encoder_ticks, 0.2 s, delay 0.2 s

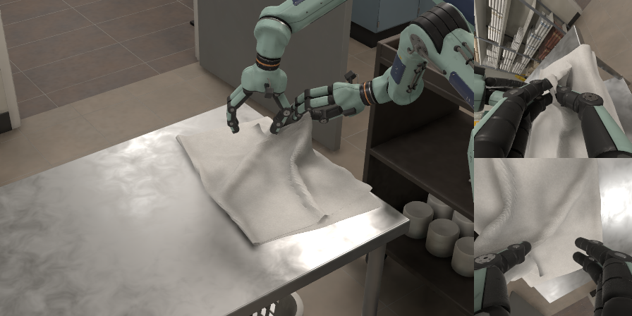R joints -11 47 -16 81 -24 51 -20, 726 -232 102, 16 2 -99, 96 21 16, 80, tips 0 -52 177, 15 50 178, -15 50 178. L joints -47 73 11 91 83 -74 6, 614 -297 111, 89 -11 -45, -44 -44 -78, 0, tips 0 6 177, 15 -6 179, -15 -5 179. Torso joints 585. Camera 483 1478 1191, 14 -81 -57, -99 -17 0
1923,2587,1864,2970,1776,2630,1823,80,0,-52,177,15,50,178,-15,50,178,1512,2876,2168,3087,2987,1207,2115,0,0,6,177,15,-6,179,-15,-5,179,585

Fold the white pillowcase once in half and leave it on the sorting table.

1960,2581,1911,2998,1789,2573,1755,80,0,-52,177,15,51,178,-15,51,178,1512,2876,2168,3087,2988,1207,2115,0,0,-19,163,15,14,168,-15,15,169,585
